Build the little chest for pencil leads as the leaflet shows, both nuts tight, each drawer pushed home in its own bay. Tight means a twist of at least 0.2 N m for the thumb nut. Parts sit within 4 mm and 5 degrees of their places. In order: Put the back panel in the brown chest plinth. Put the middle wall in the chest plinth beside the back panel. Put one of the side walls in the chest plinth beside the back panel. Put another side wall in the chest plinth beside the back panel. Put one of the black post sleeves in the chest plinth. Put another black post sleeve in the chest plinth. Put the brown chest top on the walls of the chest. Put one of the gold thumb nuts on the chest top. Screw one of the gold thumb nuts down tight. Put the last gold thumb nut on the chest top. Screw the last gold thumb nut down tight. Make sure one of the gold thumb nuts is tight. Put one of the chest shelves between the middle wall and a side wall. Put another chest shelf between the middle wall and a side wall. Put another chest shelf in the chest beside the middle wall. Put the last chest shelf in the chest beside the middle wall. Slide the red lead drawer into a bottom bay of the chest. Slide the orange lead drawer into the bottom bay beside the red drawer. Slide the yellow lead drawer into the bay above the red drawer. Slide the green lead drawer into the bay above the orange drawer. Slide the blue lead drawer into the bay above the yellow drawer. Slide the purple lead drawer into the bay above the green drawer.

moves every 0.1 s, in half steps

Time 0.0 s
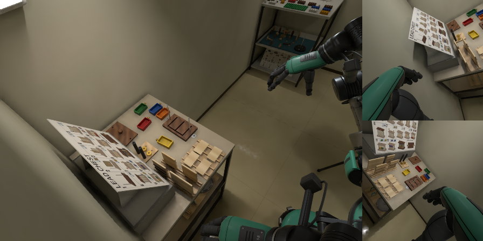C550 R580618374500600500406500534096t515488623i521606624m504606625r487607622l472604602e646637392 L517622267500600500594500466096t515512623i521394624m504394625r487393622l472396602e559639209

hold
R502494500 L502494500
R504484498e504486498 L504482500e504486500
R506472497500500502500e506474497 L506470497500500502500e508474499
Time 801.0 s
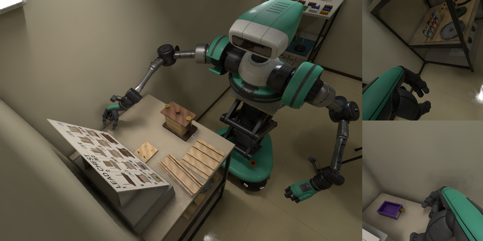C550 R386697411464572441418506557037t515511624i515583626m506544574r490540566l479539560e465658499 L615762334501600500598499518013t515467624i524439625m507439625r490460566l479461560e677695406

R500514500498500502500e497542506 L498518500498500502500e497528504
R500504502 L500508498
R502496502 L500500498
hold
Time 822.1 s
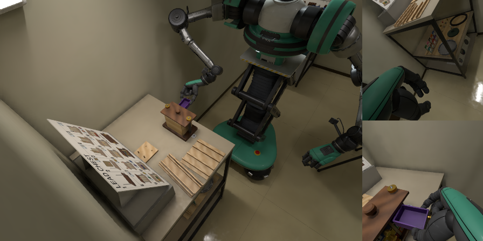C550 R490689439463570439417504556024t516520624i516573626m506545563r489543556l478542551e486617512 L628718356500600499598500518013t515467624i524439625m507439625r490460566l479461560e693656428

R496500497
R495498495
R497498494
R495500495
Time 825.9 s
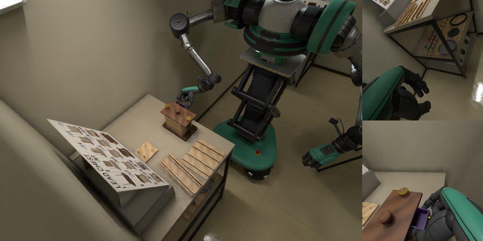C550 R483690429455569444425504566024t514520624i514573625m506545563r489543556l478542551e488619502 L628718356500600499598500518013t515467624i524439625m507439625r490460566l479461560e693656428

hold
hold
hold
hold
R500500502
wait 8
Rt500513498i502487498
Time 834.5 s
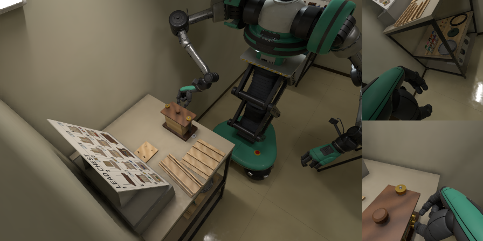C550 R484690432465584459425501566011t516528624i515565624m506544574r490540565l478539559e487615502 L628718356500600499598500518034t515477624i524428625m507428625r490460566l479461560e693656428

R534500534500500502500t499482501i499519501 Lt500518500i500483500m500483500
R541502537498500502500t499483501i500517501 Lt500518500i500483500m500483500
R542508535496500502500t500483500i501516500 Lt500518500i500483500m500483500
R544510533495498505500t500483500i500517500 Lt501518499i500486500m500482500
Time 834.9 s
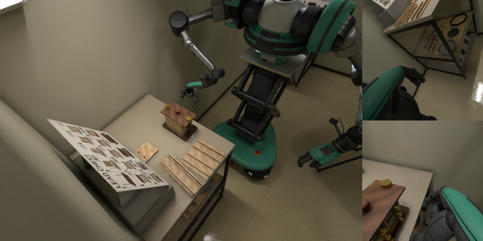C550 R493691440463583457425500566044t515507624i515587625m506544574r490540565l478539559e487617505 L628718356500600499598500518079t515500625i524406625m507406625r490460566l479461560e693656428

R544510533495498505500t500482499i500517499e501508494 Lt501515498i500486499m500485500
R544510535497500504500t500484498i500515498e500498486
R542508533497500504500 Li500495499
R536506528496500502500
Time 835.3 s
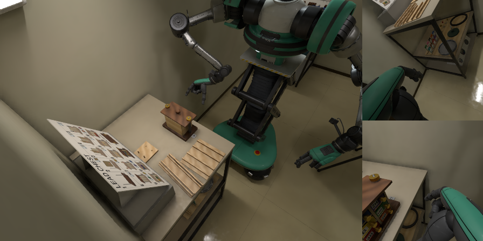C550 R502693447461580454424500565070t515489623i515605624m506544574r490540565l478539559e487618503 L628718356500600499598500518096t515512623i524395624m507394625r490460566l479461560e693656428

R531510524496500502500e502508486 Li500499500
R524508517t500499500e503498477
R518506512
R511502507500500500500e501498490
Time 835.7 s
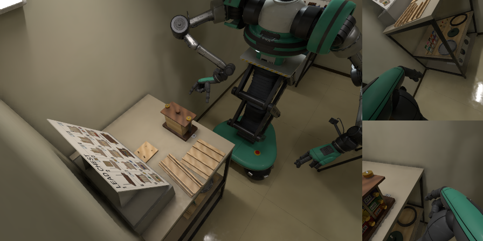C550 R507694451460579453424500565072t515487623i515605624m506544574r490540565l478539559e488619500 L628718356500600499598500518096t516512623i524394624m507394625r490460566l479461560e693656428

hold
hold
hold
hold
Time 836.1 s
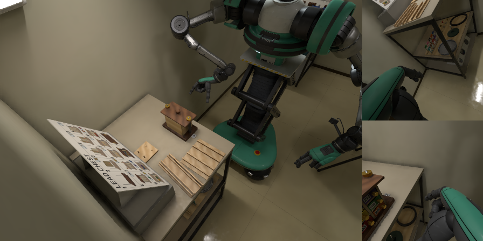C550 R507695451460579453424500565072t515487623i515605624m506544574r490540565l478539559e488619499 L628718356500600499598500518096t516512623i524394624m507394625r490460566l479461560e693656428

hold
hold
hold
hold
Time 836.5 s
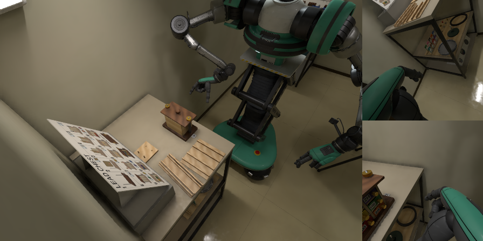C550 R507695451460579453424500565072t515487623i515605624m506544574r490540565l478539559e488619499 L628718356500600499598500518096t516512623i524394624m507394625r490460566l479461560e693656428

hold
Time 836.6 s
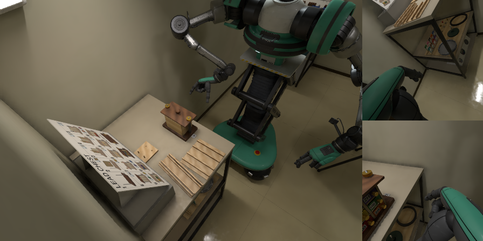C550 R507695451460579453424500565072t515487623i515605624m506544574r490540565l478539559e488619499 L628718356500600499598500518096t516512623i524394624m507394625r490460566l479461560e693656428

hold
hold
hold
hold
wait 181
done
